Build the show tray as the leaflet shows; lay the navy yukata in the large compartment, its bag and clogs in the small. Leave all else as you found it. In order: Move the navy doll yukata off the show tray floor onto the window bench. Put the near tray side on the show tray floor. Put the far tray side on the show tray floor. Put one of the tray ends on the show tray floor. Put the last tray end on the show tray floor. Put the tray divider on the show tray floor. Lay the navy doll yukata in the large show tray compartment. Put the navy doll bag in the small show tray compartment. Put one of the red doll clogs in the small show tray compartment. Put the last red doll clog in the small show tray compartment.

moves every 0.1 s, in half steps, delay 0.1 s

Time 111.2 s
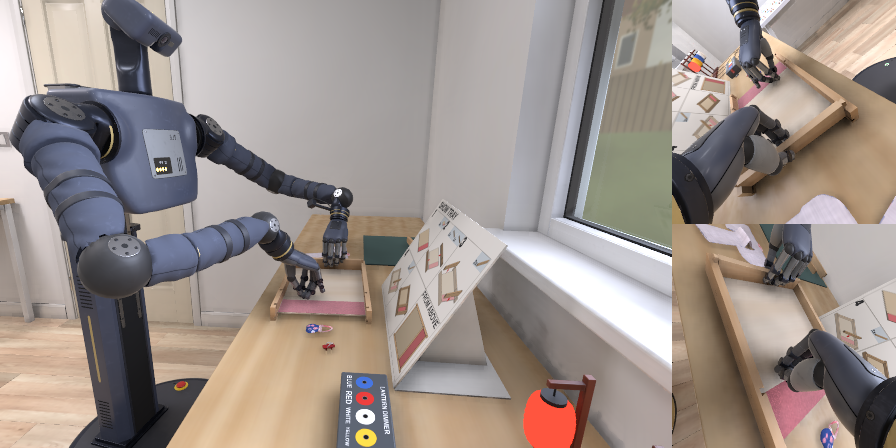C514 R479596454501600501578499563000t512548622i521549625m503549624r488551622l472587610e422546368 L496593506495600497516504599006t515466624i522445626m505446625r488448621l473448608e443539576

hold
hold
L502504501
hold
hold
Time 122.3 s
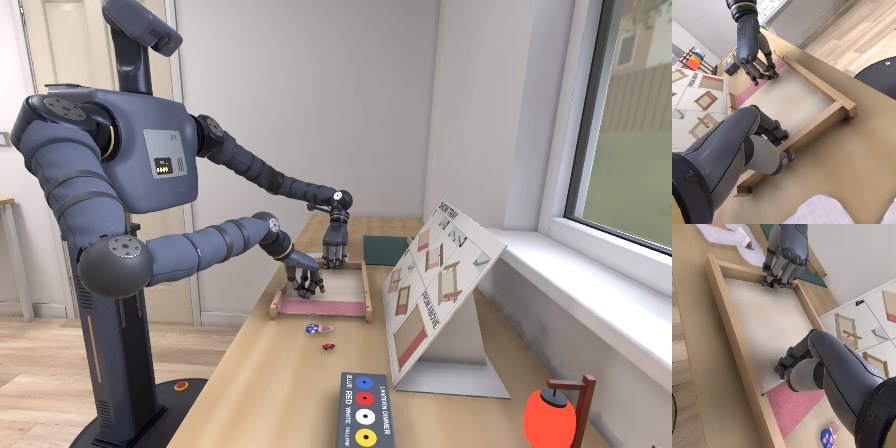C514 R479596454501600501578499563000t512548621i521548625m503549624r488551622l472587610e422546368 L496596506495600497515504599006t515466624i521445626m503446625r487447621l473448608e443540576

Lt501482494i499511496m501505498r500501500
Lt500499500i500501500m500501500r500501500
Lt500501500i500498500m500499500r500498500l500498500
Lt500502500i500497500m500497500r500497500l500497500
Lt500503500i500496500m500496500r500495500l500495500
Lt500506500i500490500m500491500r500491500l498489500
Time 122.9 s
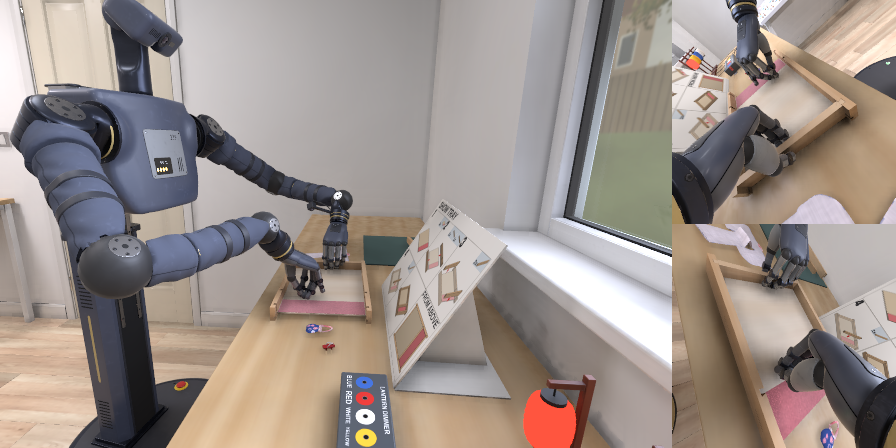C514 R479596454501600501578499563000t512548621i521548625m503549624r488551622l472587610e422546368 L496596506495600497515503599011t515469624i521443626m503444625r487445621l473446608e443540576

Lt500507500i500487500m500489500r500489500l499490501
Lt500503500i500487499m501487500r500491501l499491501
Li501491499m501489500l501493500
Lt500499500l501495500
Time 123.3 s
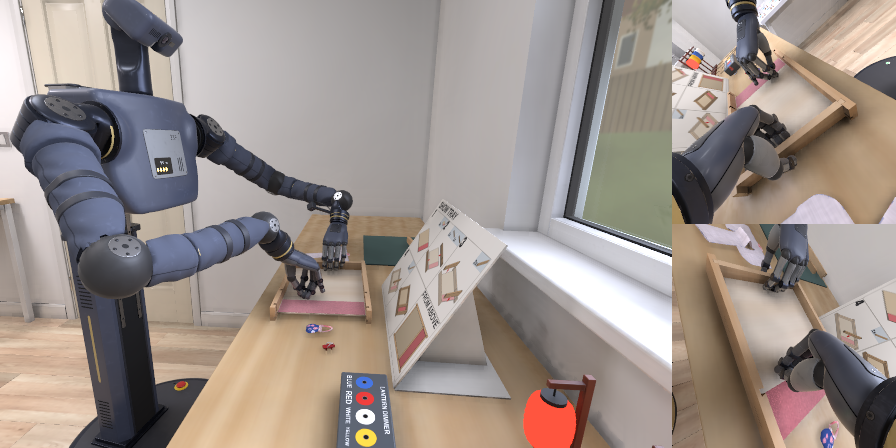C514 R479596454501600501578499563000t512548621i521548625m503549624r488551622l472587610e422546368 L496596506495600497515503599029t515475624i521430625m504432624r487434621l471434609e443540576

Lt500499500i500502501r500499500
Li500505501m501498501
R497514497 L501496498m500500502
R495506496 L502488501i500504500m500503501
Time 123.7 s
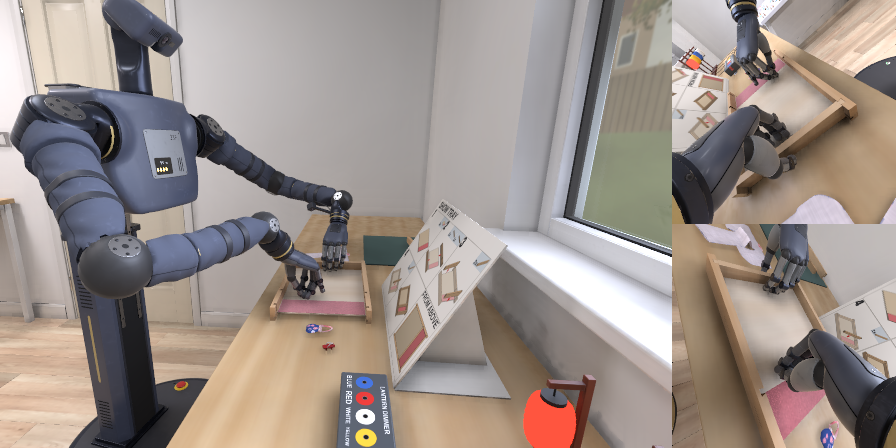C514 R479596454501600501578499563000t512548621i521548625m503549624r488551622l472587610e422546368 L496596506495600497515503599030t515474624i521430626m505427625r487432622l472430609e443540576

R497490497 L504472501m499505500
R499470496 L503456499
R498448495 L502446501500498500500
R493436491 L507444509500492500500m500501500
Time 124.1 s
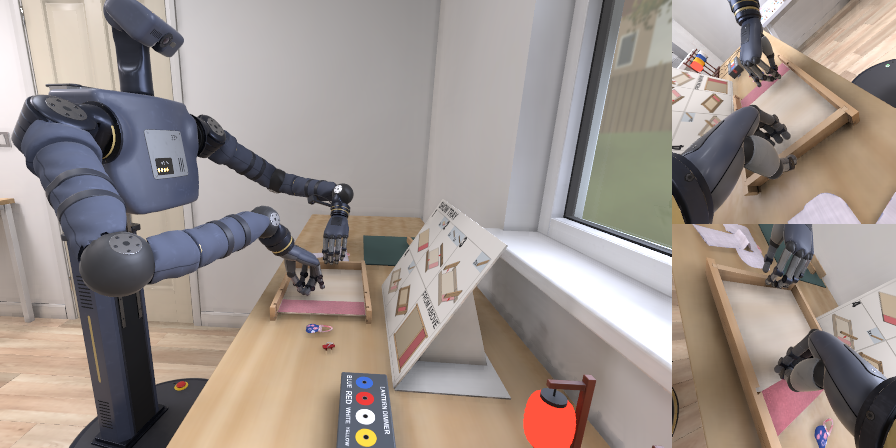C514 R479591454500600500578500562000t512549621i521549625m503550625r488551622l472587610e422545367 L497588506495600497515503599027t515474624i521433626m504432625r487432622l472430609e443538577

R485440477 L514454520500486500500
R474460459500502500500 L521476529499480497500
R467482445 L524492534499478497500
R460498441499502502500 L526496535500476500500
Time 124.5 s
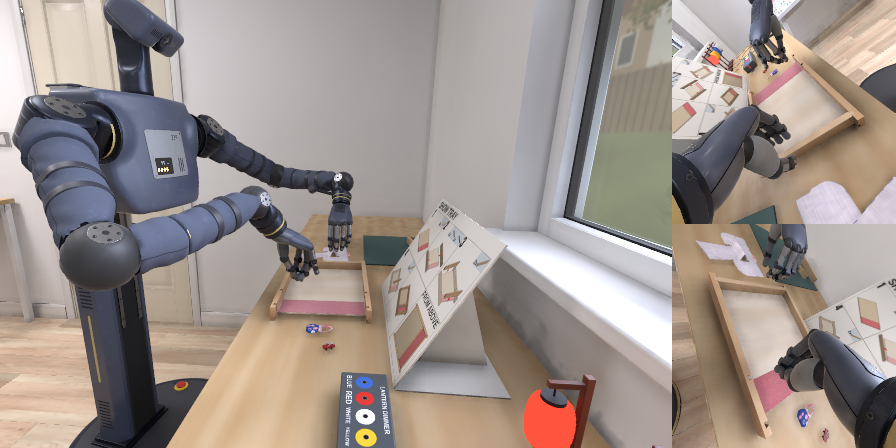C514 R475580447501600500579499562000t512549621i521549625m503550625r488551622l472587610e421540361 L500581511496600496503504600026t515474624i521433626m504432625r487432622l472430609e442533581

R460506441499502502500 L526498535500476500500
R460508439500502500500e444480448 L528498534499476497500
R460506439500502500500 L528498536499476497500
R460506439 L526496535501476498500
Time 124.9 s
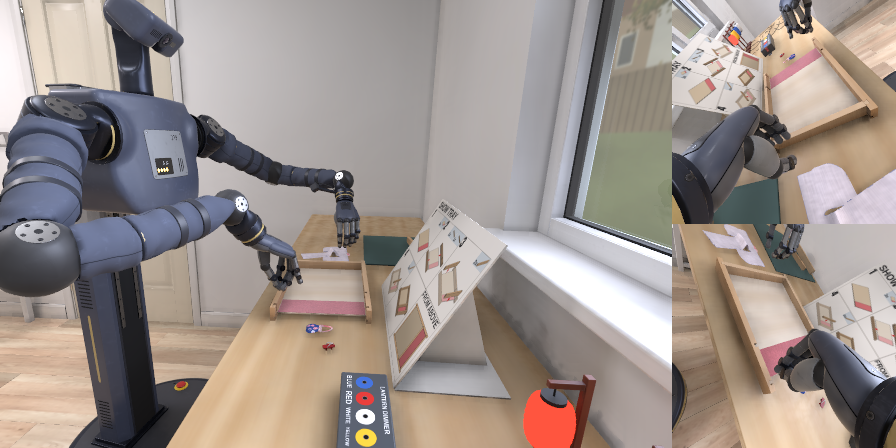C514 R466581434500600500580500560000t512549621i521549625m503550625r488551622l472587610e409537350 L507580519498600495485504599026t515474624i521433626m504432625r487432622l472430609e439531584

R460506439500502500500 L524496534501478498500
R460504439 L524496534499478497500
R460502439499502502500 L526496535499476497500e491482514
R460504439499502502500 L528498536501476498500
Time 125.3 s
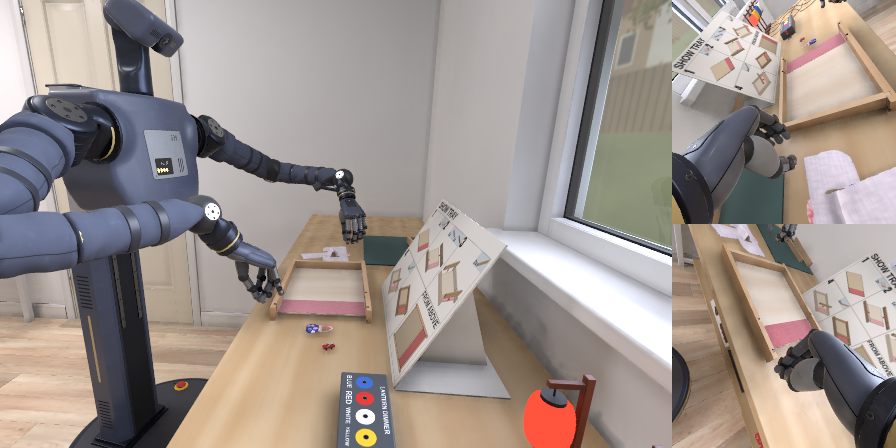C514 R457582420501600500580500559000t512549621i521549625m503550625r488551622l472587610e395531340 L512579526500600495468505594026t515474624i521433626m504432625r487432622l472430609e437529587

R460506439500502500500 L526498533501476498500
R461506437500502500500 L526498535499476497500
R462504440 L526498535499476497500
R467502450502502501500 L524498532501476498500
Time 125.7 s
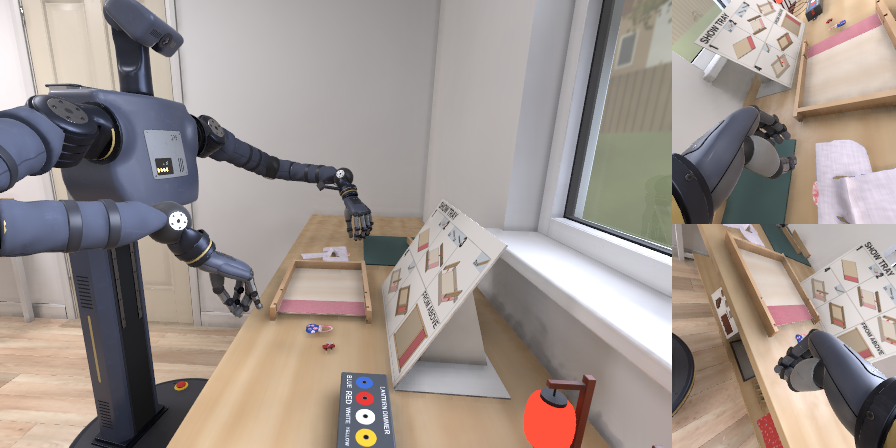C514 R449583407500600500581500558000t512549621i521549625m503550625r488551622l472587610e379521333 L518578534502600494451506587026t515474624i521433626m504432625r487432622l472430609e435526589

R475502463 L526496533501476496500
R484502475499502502500 L528496536499478497500
R490500486 L526496535499478497500
L526496535501476498500
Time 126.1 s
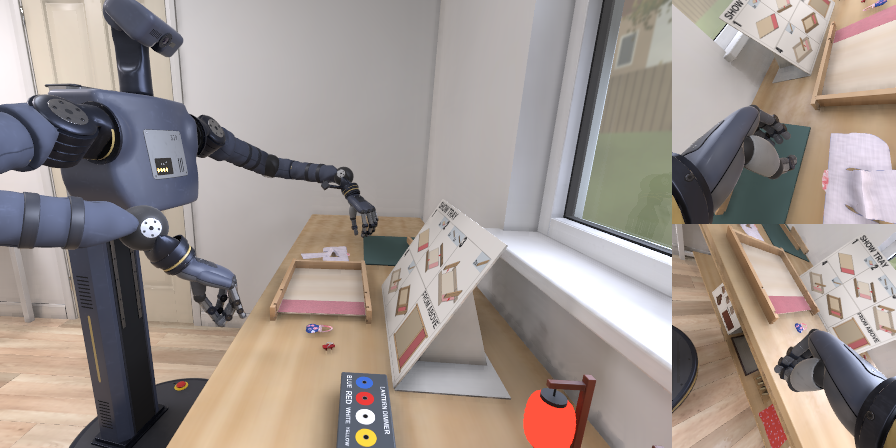C514 R443583399500600500582500557000t512549621i521549625m503550625r488551622l472587610e370514331 L524578542505600495436507577026t515474624i521433626m504432625r487432622l472430609e434525590

R501500498 L523496536501476498500
L526498535499476497500
L526498535501476498500
L526498533501476498500
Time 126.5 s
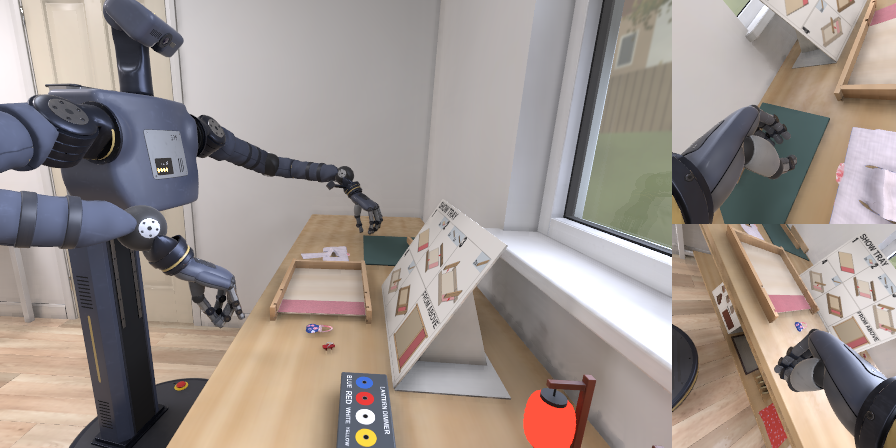C514 R443583399500600500582500557000t512549621i521549625m503550625r488551622l472587610e369513331 L530577549507600495423508564026t515474624i521433626m504432625r487432622l472430609e434523591

L526496533501476498500
L526496533499478497500
L526498533499478497500
L528498534501476498500
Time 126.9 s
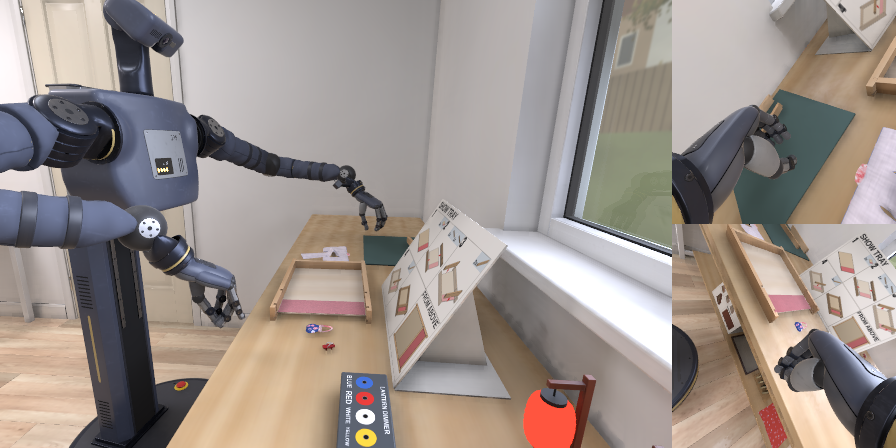C514 R443583399500600500582500557000t512549621i521549625m503550625r488551622l472587610e369513331 L536576557509600496413510549026t515474624i521433626m504432625r487432622l472430609e435523591

L527498531501476498500
L527496531501476498500
L524496532501478498500
L520496528499480497500
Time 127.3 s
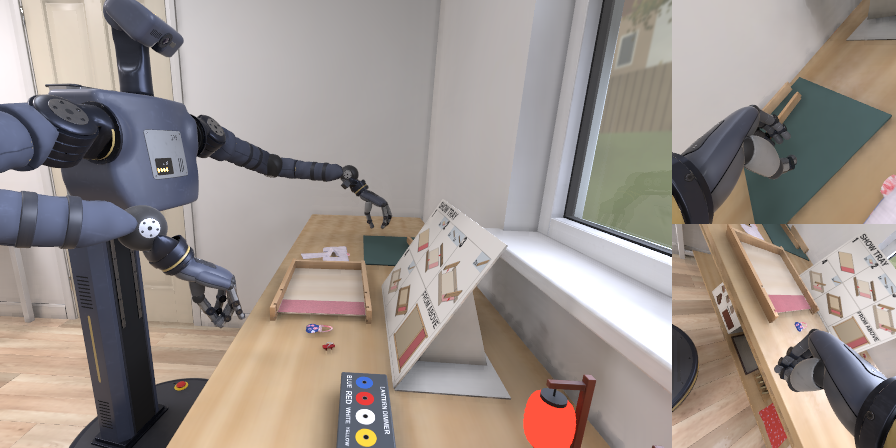C514 R443583399500600500582500557000t512549621i521549625m503550625r488551622l472587610e369513331 L542576564510599498406510533026t515474624i521433626m504432625r487432622l472430609e437524589

L515500523501484498500
L512500515501490498500
L506500506
L503498503500498500500
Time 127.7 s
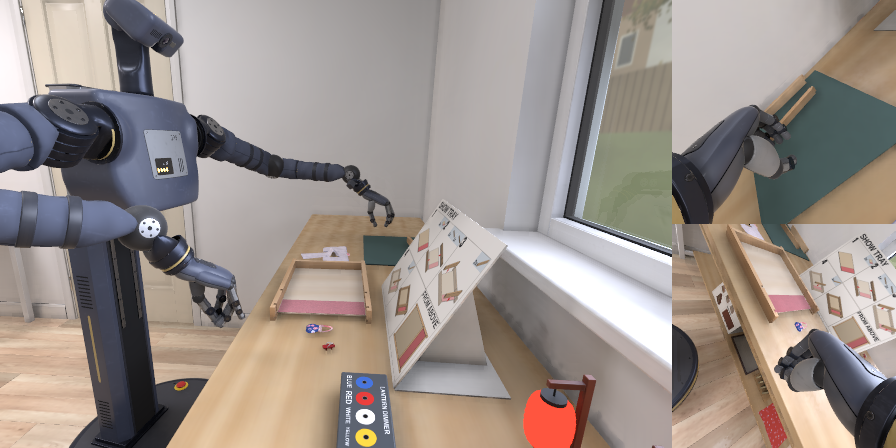C514 R443583399500600500582500557000t512549621i521549625m503550625r488551622l472587610e369513331 L545576568512599499403512523026t515474624i521433626m504432625r487432622l472430609e438525588

hold
hold
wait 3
L498498499
hold
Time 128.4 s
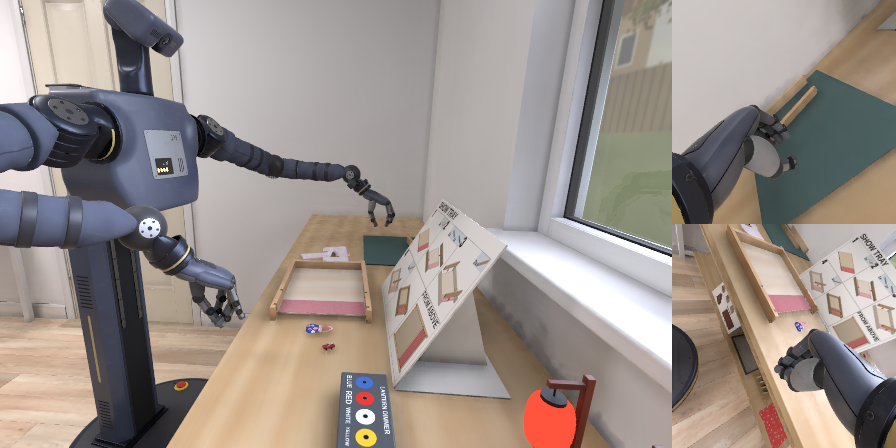C514 R443583399500600500582500557000t512549621i521549625m503550625r488551622l472587610e369513331 L545575569512599499403511523026t515474624i521433626m504432625r487432622l472430609e438525588

hold
hold
B504500500
B515500500
B530500500
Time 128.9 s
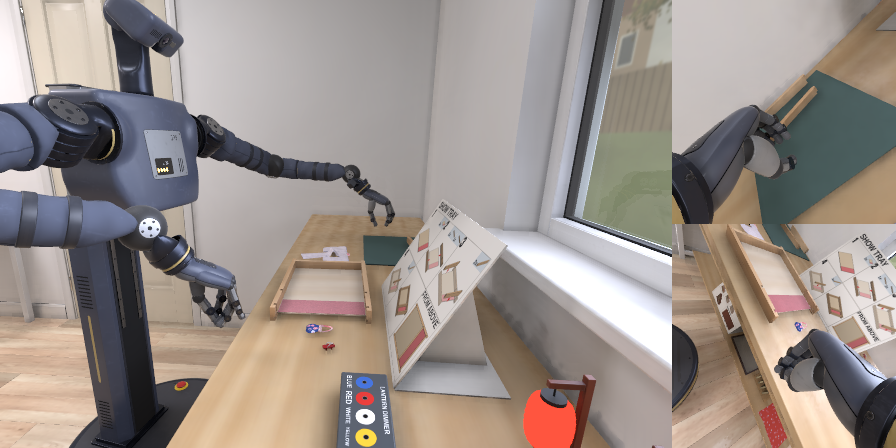C514 R444583399500600500582500557000t512549621i521549625m503550625r488551622l472587610e370513331 L545575569512599499403512522026t515474624i521433626m504432625r487432622l472430609e439525588

R507504498500500500500 B543500499
B552500499
B555500499
B552500499
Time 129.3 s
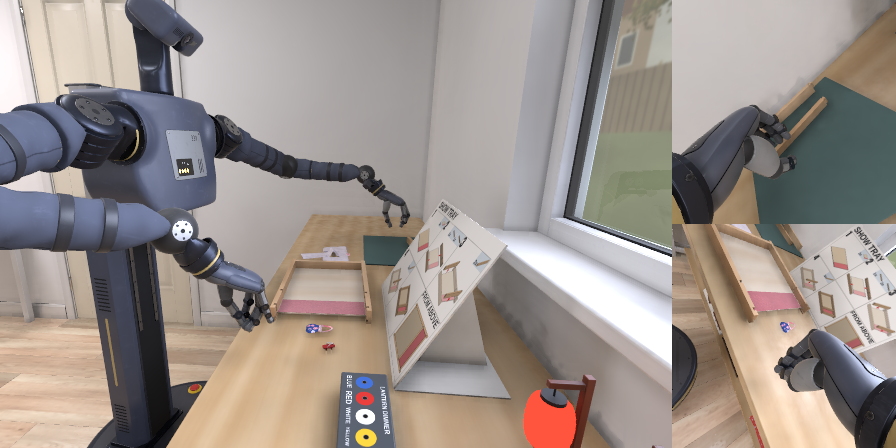C514 R461583395500600500582500557000t512549621i521549625m503550625r488551622l472587610e386513327 L562575565512599499403512522026t515474624i521433626m504432625r487432622l472430609e455525584

B545500499
B533500500
B517500500
hold
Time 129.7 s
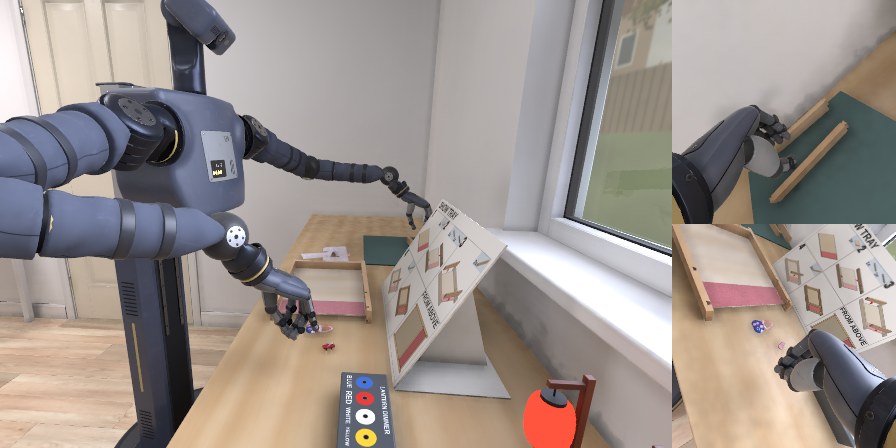C514 R480584390500600500582500557000t512549621i521549625m503550625r488551622l472587610e405513322 L582576560511599499403511522026t515474624i521433626m504432625r487432622l472430609e474525580

hold
hold
hold
hold
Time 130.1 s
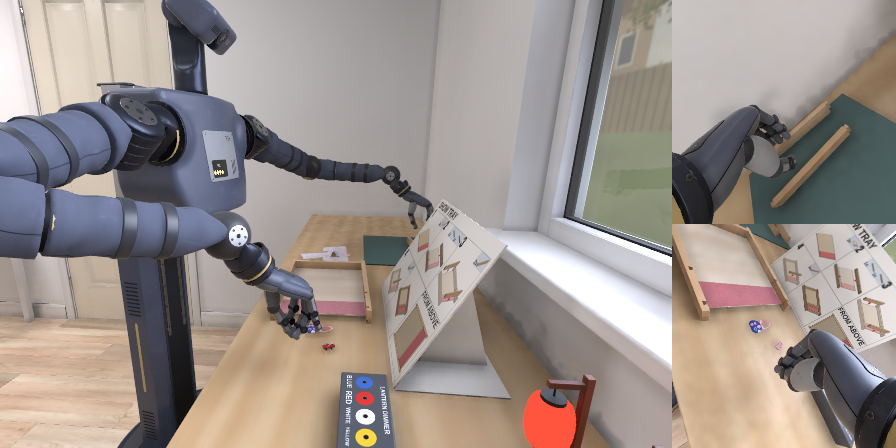C514 R480583390500600500582500557000t512549621i521549625m503550625r488551622l472587610e406513322 L582575560512599499403512523026t515474624i521433626m504432625r487432622l472430609e476525579

L500500500
hold
hold
hold
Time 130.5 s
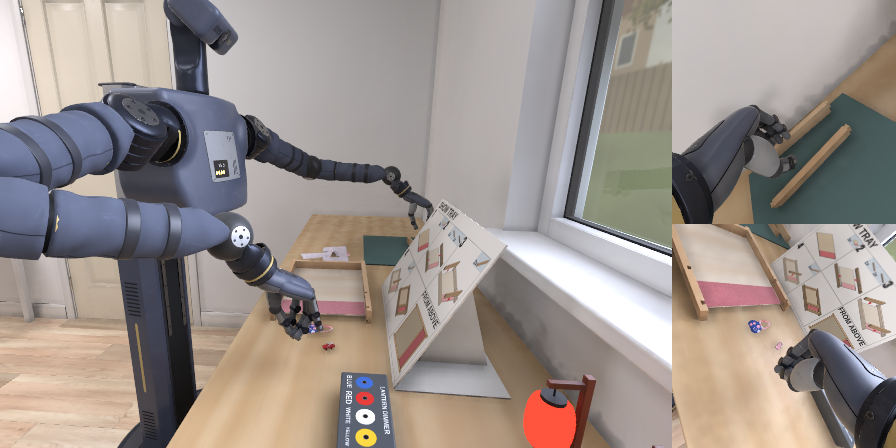C514 R481583390500600500582500557000t512549621i521549625m503550625r488551622l472587610e406513322 L582575560512599499403511522026t515474624i521433626m504432625r487432622l472430609e475524579

hold
L506502500
L511506500
L518510498
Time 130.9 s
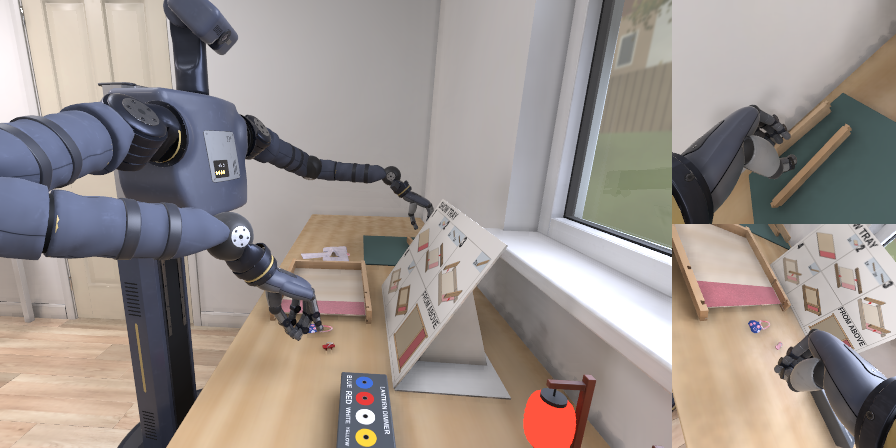C514 R481583390500600500582500557000t512549621i521549625m503550625r488551622l472587610e406513322 L583575560512599499403511522026t515474624i521433626m504432625r487432622l472430609e476525579

L526516499
L532520499
L535522498
L539524497
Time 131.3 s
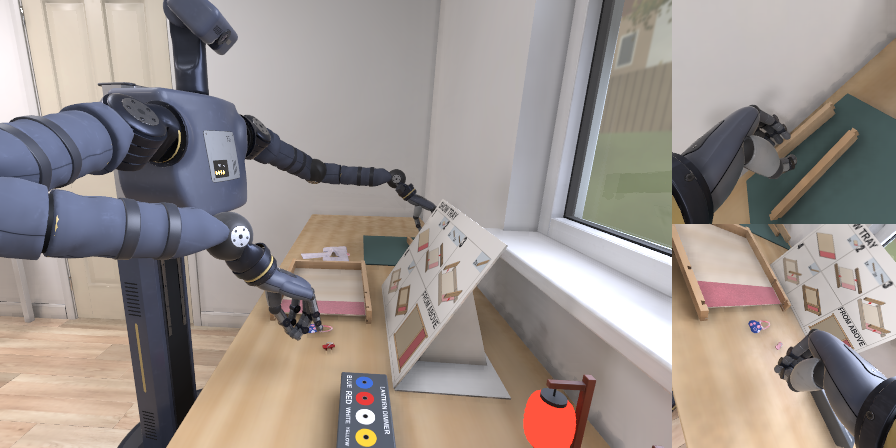C514 R481583390500600500582500557000t512549621i521549625m503550625r488551622l472587610e406513322 L588579560511599499403511522026t515474624i521433626m504432625r487432622l472430609e481528574

L539526499
L533526497
L527522497
L518516498
